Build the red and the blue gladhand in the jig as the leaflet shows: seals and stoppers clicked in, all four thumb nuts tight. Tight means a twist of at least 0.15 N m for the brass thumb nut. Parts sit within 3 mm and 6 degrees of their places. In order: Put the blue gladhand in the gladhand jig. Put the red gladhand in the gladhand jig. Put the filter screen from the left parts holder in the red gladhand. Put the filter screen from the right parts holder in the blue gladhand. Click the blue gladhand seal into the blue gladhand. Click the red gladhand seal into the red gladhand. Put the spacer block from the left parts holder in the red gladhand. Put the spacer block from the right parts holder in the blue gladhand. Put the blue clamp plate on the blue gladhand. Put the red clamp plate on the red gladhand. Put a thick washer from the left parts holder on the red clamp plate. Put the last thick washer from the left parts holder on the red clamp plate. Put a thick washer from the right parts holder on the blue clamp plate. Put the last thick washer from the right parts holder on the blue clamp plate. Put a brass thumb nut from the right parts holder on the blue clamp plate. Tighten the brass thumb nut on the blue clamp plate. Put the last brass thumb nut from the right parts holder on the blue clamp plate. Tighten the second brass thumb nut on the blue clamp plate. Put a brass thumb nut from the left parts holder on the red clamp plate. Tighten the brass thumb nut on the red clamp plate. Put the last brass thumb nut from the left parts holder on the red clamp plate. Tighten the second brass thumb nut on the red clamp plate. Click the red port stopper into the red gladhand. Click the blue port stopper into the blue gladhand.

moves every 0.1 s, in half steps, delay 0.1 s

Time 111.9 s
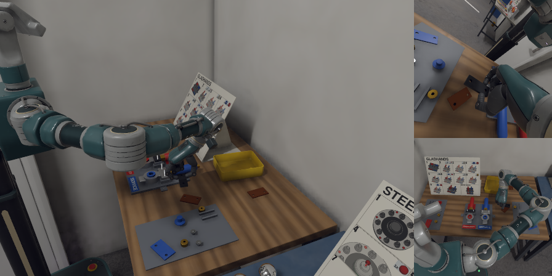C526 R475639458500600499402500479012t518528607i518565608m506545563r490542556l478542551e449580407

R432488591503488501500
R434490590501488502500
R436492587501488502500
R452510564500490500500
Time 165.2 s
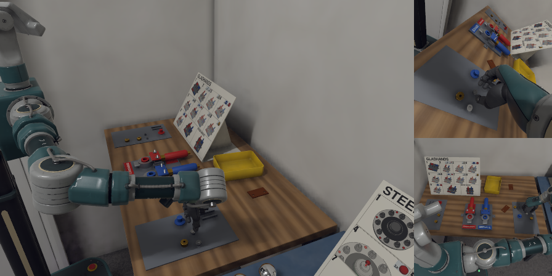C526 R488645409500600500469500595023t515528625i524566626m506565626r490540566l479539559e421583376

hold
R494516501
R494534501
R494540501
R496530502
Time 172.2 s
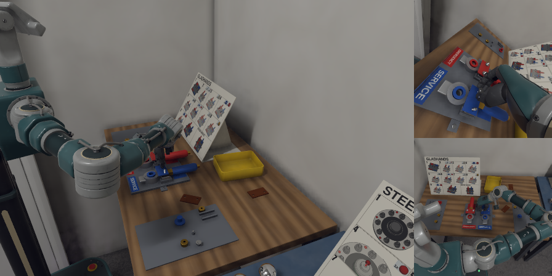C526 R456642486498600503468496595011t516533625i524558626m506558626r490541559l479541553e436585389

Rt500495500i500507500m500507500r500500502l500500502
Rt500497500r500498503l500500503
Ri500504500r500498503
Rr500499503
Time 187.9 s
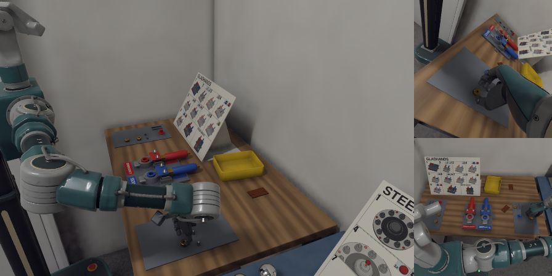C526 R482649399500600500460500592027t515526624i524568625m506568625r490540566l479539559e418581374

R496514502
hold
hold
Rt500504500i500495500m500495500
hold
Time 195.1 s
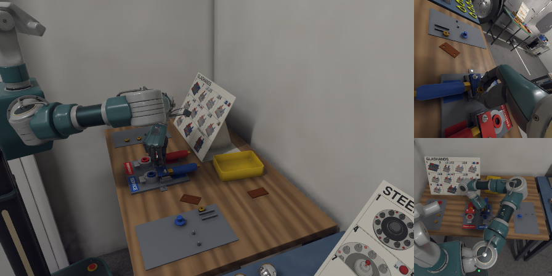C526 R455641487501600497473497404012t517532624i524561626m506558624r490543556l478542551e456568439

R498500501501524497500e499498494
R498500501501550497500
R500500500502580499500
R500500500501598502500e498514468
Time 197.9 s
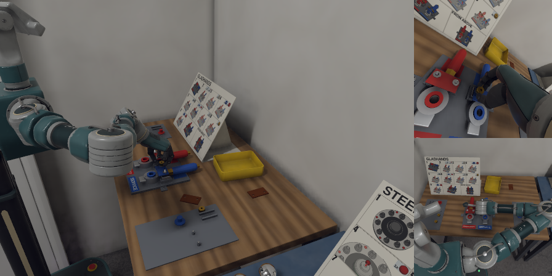C526 R456641486501600504599498514013t515532624i524560626m506559625r490543556l478542551e445577401

R495500503497614499500e551490624
R495500503497614499500e535466614
R495500503497598499500e519452593
R496500502497568499500t504512497m499495498e507454563
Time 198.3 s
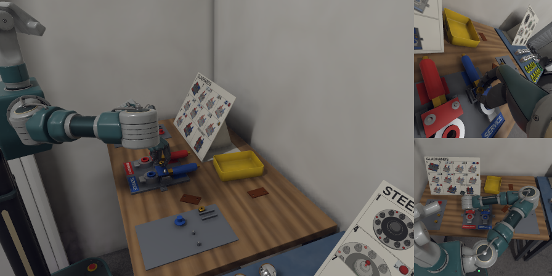C526 R455641486503600501574498433013t514532624i524560625m506559625r490543556l478542551e456571429

R496500502498542501500e502468537
R497500499498532501500e500476524
R498500501498530501500e499480522
R495500504500526500500e502508514
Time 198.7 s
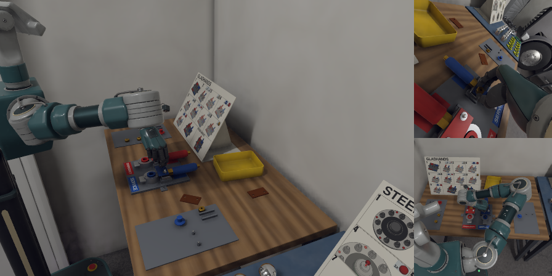C526 R455641486503600500552498415013t515532624i524560625m506558625r490543556l478542551e456566435

R497500503500520500500e509570487
R500500500t502511497e509576476
R501500497500504500500
Rt503513496
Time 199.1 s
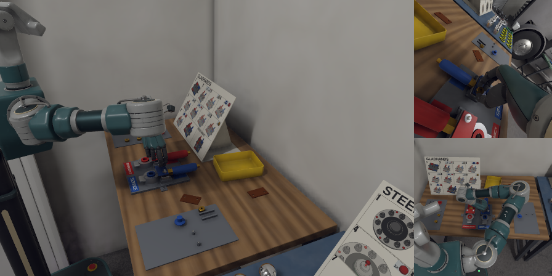C526 R455641486502600499539498408013t514531624i524559625m505558625r490543556l478542551e457575434

hold
R498500501
hold
Rt502508498i499495498m500498499
R498500501500496500500t500502500i500499500m500499500
R498500501500480500500t500499500i500501500m500501500e497488495
R498500501500440500500t500499500i500501500m500501500
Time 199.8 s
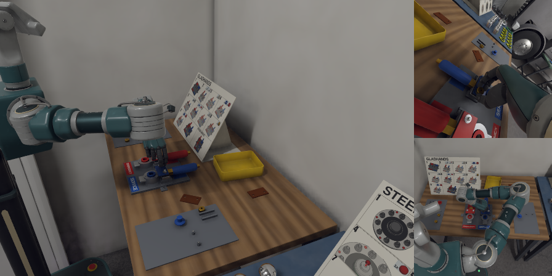C526 R455641486503600499540498408014t514531624i524560625m505559625r490543556l478542551e457575434

R497500499498406501500t500498500i500502500m500502500
R497500497498388501500t500498500i500503500m500503500e481486421
R497500499500384500500t500497500i500503500m500504500
R497500499500384500500m500502500e457498383
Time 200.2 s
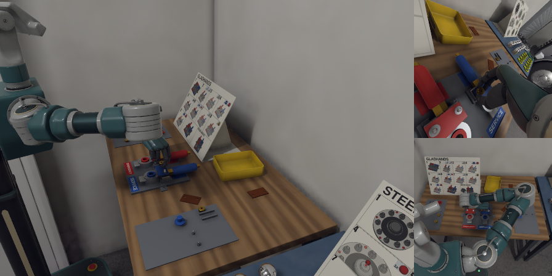C526 R456642486502600500582498442018t514528624i524562626m505561625r490543556l478542551e455572425

R497500499498384501500i500502500m500503500r500499502l500499501
R497498499498384501500t501501500r500499504l500499504
R497498499501386502500m501502500l500499503
R500498500503394501500r500499506l501499505
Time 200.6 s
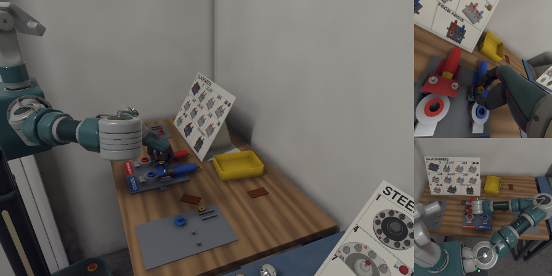C526 R456642486501600501596499529023t514527624i524565626m505565625r490542559l478541553e441575395

R500500500501402502500
R500500500500412500500r500499505l500500503
R500498500501418502500r500500502l500500502
R500498500503422501500r500500502
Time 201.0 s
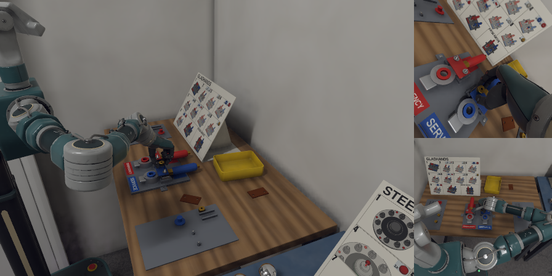C526 R456642486500600500558500581023t515528624i524566626m506565625r490540565l478540557e432579384

R501498502503422501500
R500498500500422500500l501500501
R500498500500420500500
R498498501500414500500l500499501
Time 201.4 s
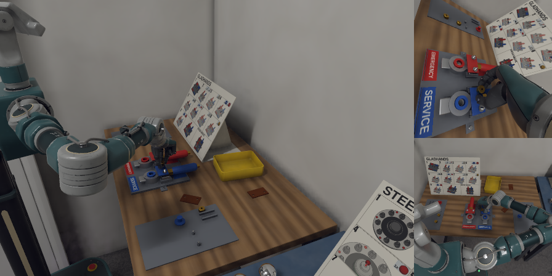C526 R456642485499600501515500599023t515528624i524566626m506565625r490540566l478540559e432579385

R498498501500408500500
R498498501500400500500e550482561
R496498502500392500500
R497498503500386500500l501500500
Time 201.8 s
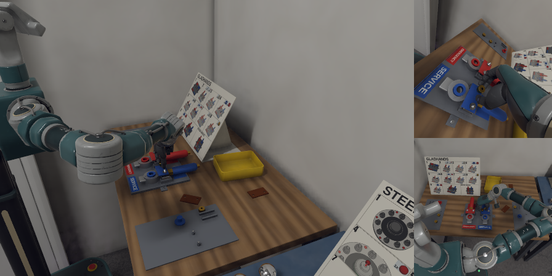C526 R456642485499600500455500589023t515528624i524566626m506566625r490540566l478539560e439577393

R497500503498384501500e557492595
R497500503498384501500e551486600
R497500503500384500500
R496500502500384500500e533494591
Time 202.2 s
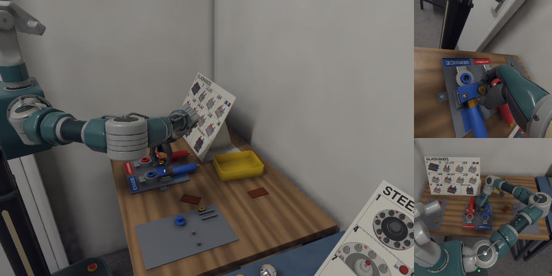C526 R456641486499600500405499531023t515528624i524566626m506566625r490540566l479539560e450574411

R496498502499384498500
R496500502499384498500e519486579
R495500503499384498500
R496498502499404498500
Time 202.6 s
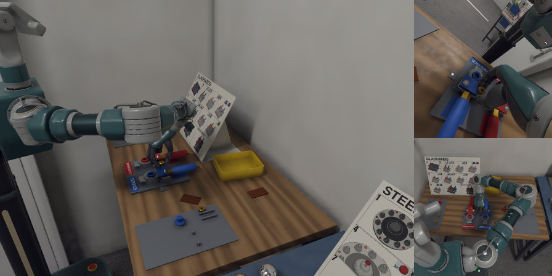C526 R456642486499600501417499445023t515528624i524566626m506566625r490540566l479539560e456572431

R496498502499446498500
R499500498499482498500
hold
R498500501499500498500
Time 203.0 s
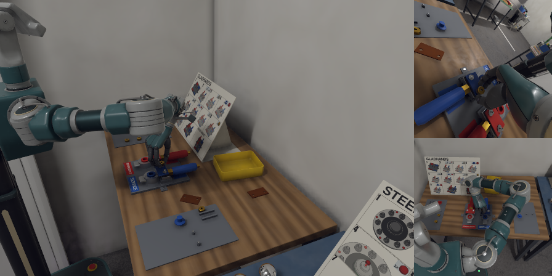C526 R456642486499600500440500420023t515528624i524566626m506566625r490540566l479539560e456572434

R496500502t500502500i500497500m500497500
R496500502499502498500t500505500i500494500m500495500
R497500499500504500500m500495500
R497498499500506500500t500502500i500499500m500499500
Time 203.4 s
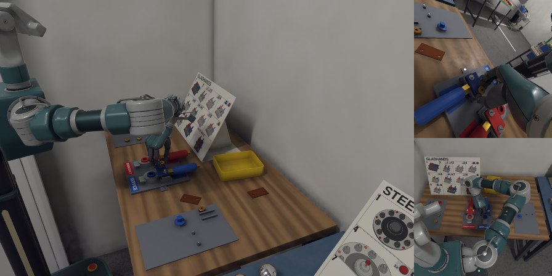C526 R456642486500600500440500420017t515531624i524562626m506563626r490540566l479539560e457572434

R498498501500506500500t501509497i499496498m500496497r500500499l500500499
R498500501500510500500t502519493i498491496m499491495r500500497l500500497
R498500501500520500500t503524490i498489495m499488494l501500497e499498494
R497498499502552499500t503525489i498488495m499487494r500500497
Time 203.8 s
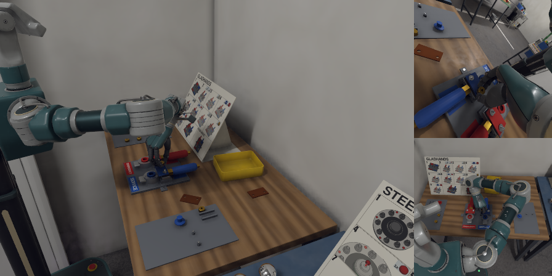C526 R456642486500600500436500423013t515533624i523560625m506562625r490540565l479539558e456572433

R497498499501588497500m500486494r500500497l501501497e492506453
R499498498500610500500t504526488i498486495m500485493
R499498498500616500500t504528488i498485495m499484493r500500497l500500498e480510423
R499498498502618499500i497486495r500500497l500500498
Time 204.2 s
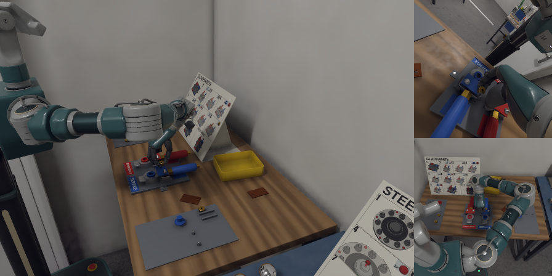C526 R456642486500600500407500464011t514534623i524559624m507562625r490540561l479540555e455573426

R499498498501618497500t505527488m499485493l500500498e464504407
R497498499502618499500t505523490i497488495m501487494r500501497l500501498
R497498499502618499500t505520492i498490496m501489495
R499498498502618499500t505518493m500490496l500501499e443512405
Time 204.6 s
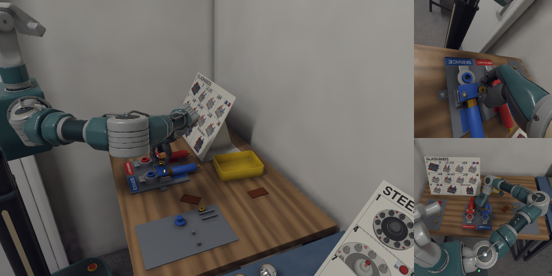C526 R456642486499600499414500552010t514535623i524559625m506561625r490541558l479540552e446576403

R497498499501616497500t504517494i497491496m500491496r500501499l500501499
R498500501501606497500t504515495i497490497m500490496
R498500501501596497500r499501499
R498500501501588497500t503518493i498488496m499489495r499502499
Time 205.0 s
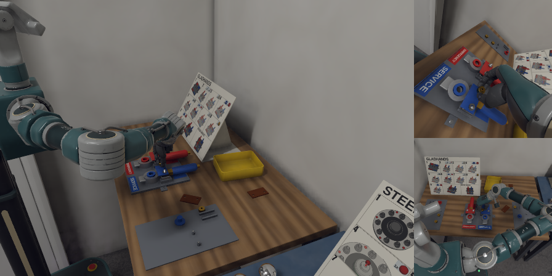C526 R456642486499600499466500594011t515535623i524560625m506561625r490542556l478541551e438577391

R498500501501584497500
R498500501501582497500
R496502502499580498500t502520492m500490496
R496502502499582498500i497488495
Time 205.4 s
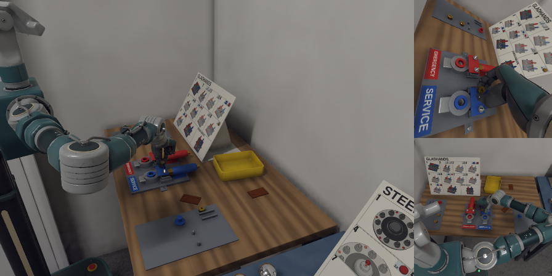C526 R456642486499600500524500597011t516534623i525560625m505560624r490543556l478541551e432579385

R497502503499584498500
R499500503499588498500
R499500503500594500500
R499502503500602500500
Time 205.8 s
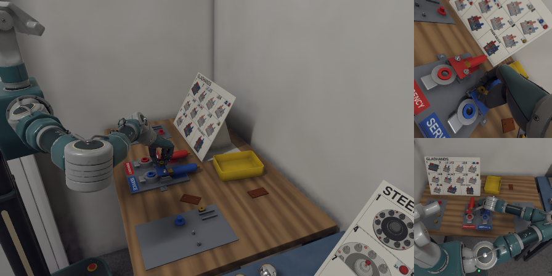C526 R455642486499600500573501568010t515534623i524559625m505560624r490543556l478541551e435579388

R499500503499610498500
R498500501499614498500e571486621
R498500501499616498500m500492496
R496500502499618498500e550494618
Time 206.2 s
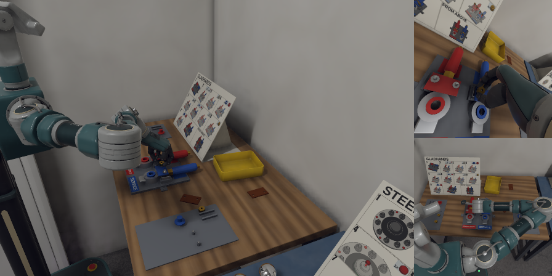C526 R455642486499600501600501502011t515534623i524559624m505559624r490543556l478541551e448577406

R496500502498618501500e536474611
R498498501498614501500e523462593
R498498501498602501500t504522491m500491496
R498498501498588501500e509518540
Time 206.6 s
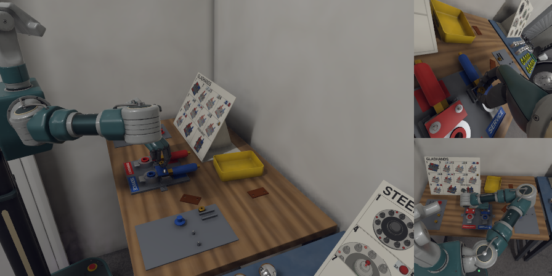C526 R456642486500600501572501430011t514534623i524558624m505560624r490543556l478541551e456573428

R498498501499560503500e506536517
hold
hold
hold
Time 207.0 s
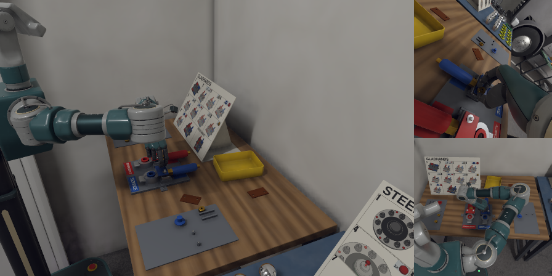C526 R456642487500600500536500407010t514534623i524558624m505560624r490543556l478541551e457577433

hold
R497500499501496502500t503513496i498494498m500495498e498492501
R497500499500486500500t500501500i500499500m500499500e498484496
R497498499500450500500t500499500i500501500m500501500
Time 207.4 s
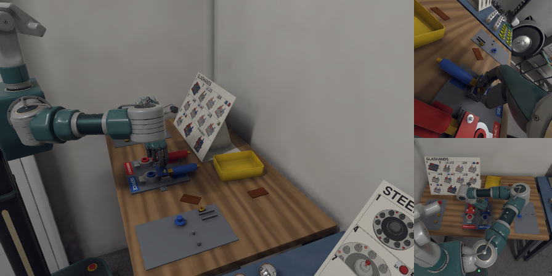C526 R456642487499600500537500407011t514533623i524559625m505560624r490543556l478541551e457576433

R497500499500412500500t500499500i500502500m500502500
R497500499500388500500t500499500i500502500m500503500e484486432
R497500499500384500500t500499500i500503500
R496500500500382500500t499499499i500502500
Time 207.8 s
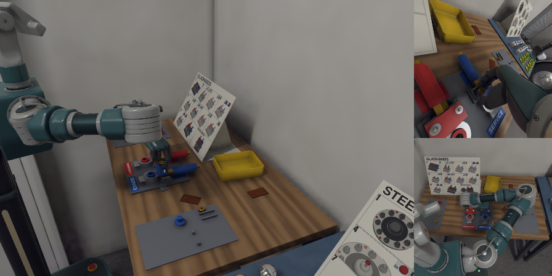C526 R456642486500600500583500444017t515530624i524561625m505563625r490543556l478541551e455573426

R497500497500382500500t499500499e449504376
R497500497500382500500
R496498500500384500500
R496500502500392500500t500501500
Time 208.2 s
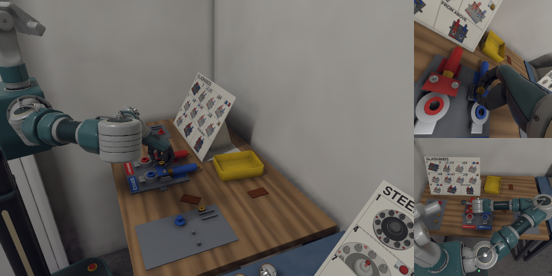C526 R456642486499600499595501531019t514529623i524563625m505563625r490543556l478541551e443575398

R498498501503400501500i500501500m500501500r500499502l500499501
R498498501503408501500
R500498500503414501500l500500501
R500498500503418501500t500499500r500500502l501500502
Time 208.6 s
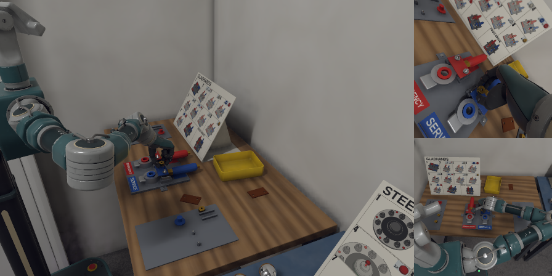C526 R456642486500600499562501578019t514530623i524564625m505564625r490542557l478541552e434579387

R500498500501420502500i500501500m501501500l501499502
R500496500501420502500r500500502l501499502
R498498501501420502500
R498498501503414501500r500499501l500500502
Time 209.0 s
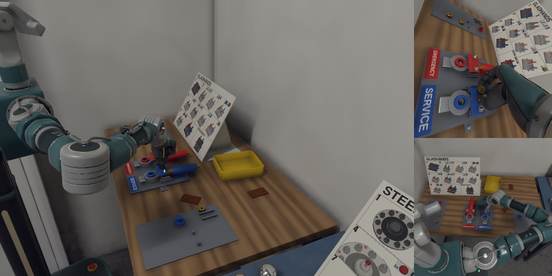C526 R456642486499600499512501599021t514529623i524565625m506565625r490542560l479540554e432579385

R498498501503408501500r500499501
R498498501501400502500r500499501
R498498501500392500500t501500501
R497498503500386500500r500500501
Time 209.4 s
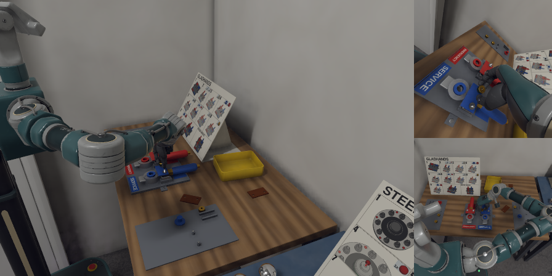C526 R456642486499600500450500586022t514529623i524565625m506565625r490541561l478540556e439578392

R497498503500382500500e556488593
R496500502500382500500
R496498502500382500500r500500502l501500501
R496500502498384501500t500499500l501499502e536486592
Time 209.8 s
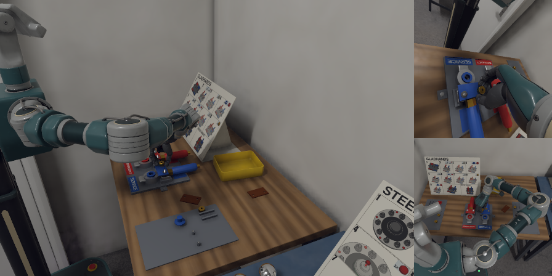C526 R456642486499600501401499514022t515529624i524565625m506565625r490541562l478540556e452577414

R496500502497384499500r500500502l501499503
R496500502499382498500i500501500r500500502l500500502e521482579
R496500500499382498500l500500502
R498498501499400498500e509486553
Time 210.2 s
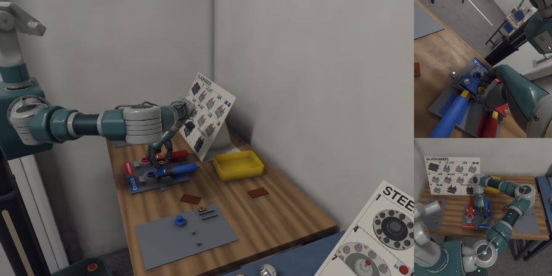C526 R456642486498600501416499446023t514528624i524565625m506565625r490541564l479539559e456574427

R498500501498442496500r500499501
R498500501498478496500
hold
hold
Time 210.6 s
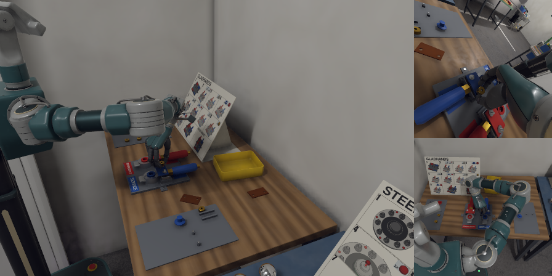C526 R456642486499600500440500420023t514528624i524566625m506565625r490540566l479539560e457572433

R497498499500502500500t501504500i500497500m500497500
R497498499500504500500m500496500
R497498499500506500500t500504500i500497500
R496500502500508500500t500499500i500497500m500497500
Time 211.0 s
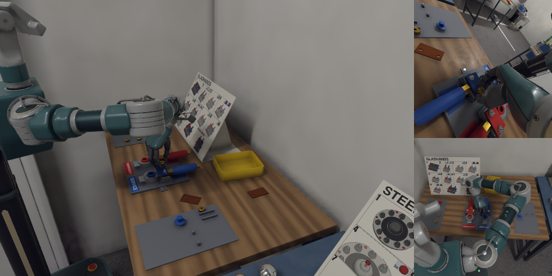C526 R456642486499600500439500421018t515530624i524563625m506562625r490540566l479539560e457572433

R496500502500512500500i500497501
R498500501500522500500t501512497i499497499m500496498r500500499l500500499
R499500498500556500500t503524492i498492497m499491496r500500497l501500497
R499500498500592500500t503524491i498492496m499490495e491510451
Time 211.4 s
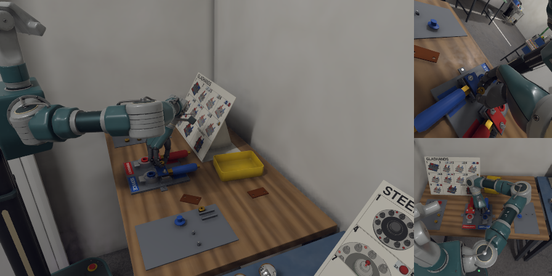C526 R456642486499600500430500429014t515532624i524560625m506561625r490540565l479539559e457573433

R498498496500612500500i498491497m499488495r500500497l501501497
R498498496499616498500t503524490i498489496m500487494r500500497l501500497e479504426
R497498497500616500500t504526489i498487495m500485493l500500498
R497498497500618500500t505527488r500500497l500500498
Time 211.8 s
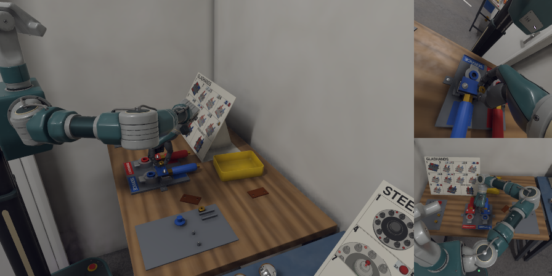C526 R456642486499600500400499496011t513535623i524560625m505561625r490540561l479539555e454575421

R497498497502618499500l500500498e454506400
R497498499501618497500r500501497l500501498
R497498499501618497500t505525489i497488495l500501498
R497498499500616500500t505524490i497489496m500486494
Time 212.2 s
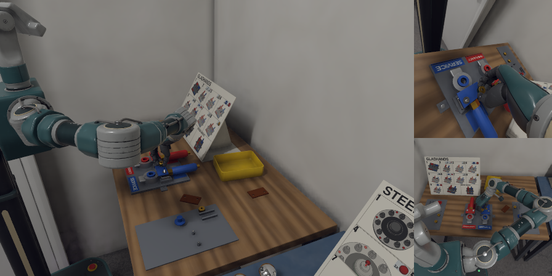C526 R456642486499600500428500569010t513535623i524560624m506561625r490541558l479540553e446576403

R497498499502606499500t505523491m500487494r500501499l500501499
R498498501501598497500t505522491
R496500502501590497500l500501499
R496500502499586498500t503521492r499501499
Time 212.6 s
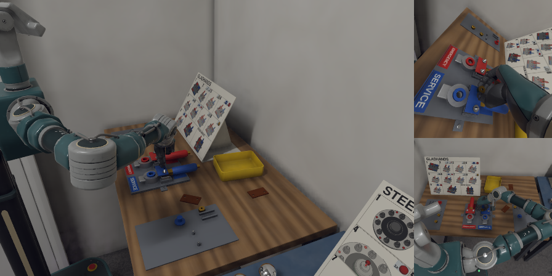C526 R456642486499600500499500600011t515535623i523561625m506561624r490542557l478541551e434580386

R496500502499582498500i498489496
R496500502500582500500
R496500502502582499500m500489495r500501500
R496500502499584498500e519492518
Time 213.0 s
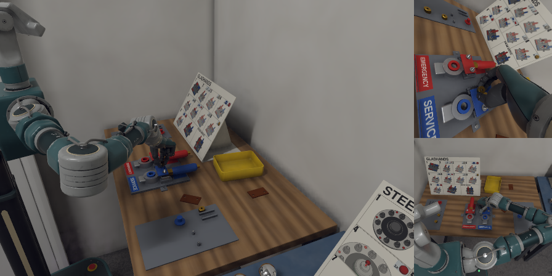C526 R456642486499600500546501589011t515535623i523561625m506560624r490542556l478542551e432581384

R498500501499590498500
R499500503500596500500
R499500503502604499500e565480583
R499500503499610498500
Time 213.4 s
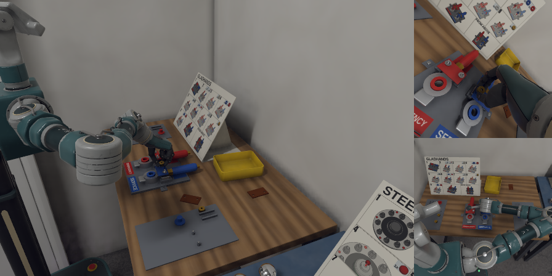C526 R455642486499600500589501545011t515534624i523561625m506560624r490543556l478542551e438579391

R499500503499616498500e572482623
R499500503498618501500
R498500501498618501500e546490615
R498500501498616501500t502521492i499491497e531464611
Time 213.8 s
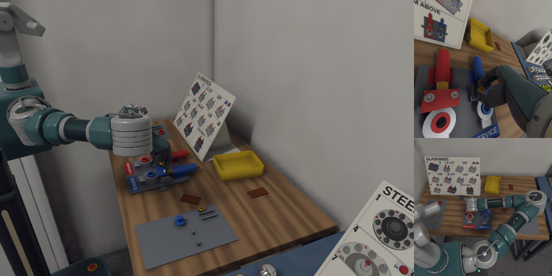C526 R455642486499600501595501468011t515534624i523560624m506560624r490543556l478542551e451576414

R498498501497610499500m499490496e520452590
R498498501498598501500i498492497
R498498501498584501500e510530531
R499498498501554502500e506554508
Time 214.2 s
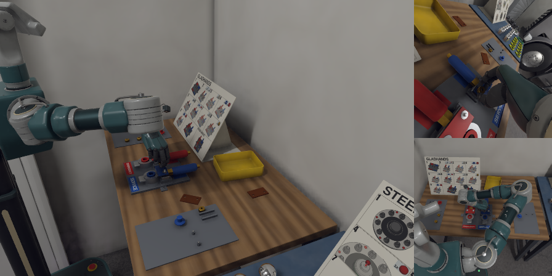C526 R455642487500600500551500414011t513534624i524560624m505560625r490543556l478542551e456570432

R497500499501524502500t504519493
R497498499501506502500
hold
R497500499
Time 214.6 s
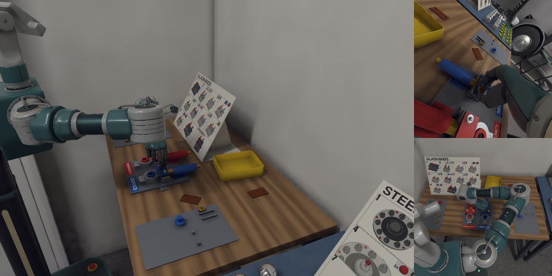C526 R456642486500600500535500406011t514534624i523560624m505559624r490543556l478542551e457577433

Rt503517494i499494498m500493496
R497500499501496502500t501506498i500498499m500497499
R497500499501488502500t500499500i500501500m500501500e498490496
R497500499500454500500t500499500m500501500
R497498499500414500500t500499500i500502500m500502500
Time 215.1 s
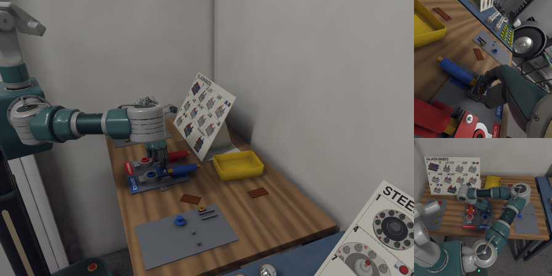C526 R456642486500600500546500411015t514531624i523561624m505561625r490543556l478542551e457575432

R497500499499390503500t500499500i500503500m500503500e485484434
R497500499499384503500
R496500500500382500500t499500499i500501500e466492397
R496500500500382500500i500499500
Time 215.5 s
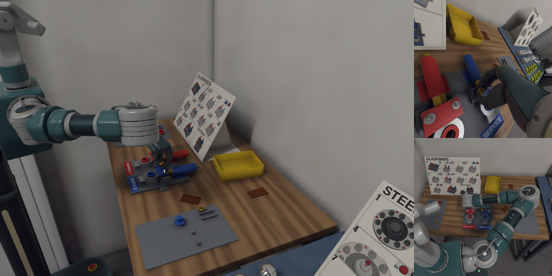C526 R456642486499600500591501460020t514529624i523563624m505563625r490543556l478542551e454573422

R496498500500382500500
R497500499500382500500
R497498499503390501500t501499500i500501500m500501500r500499502l500499502
R496498500503398501500r500498503l500499503
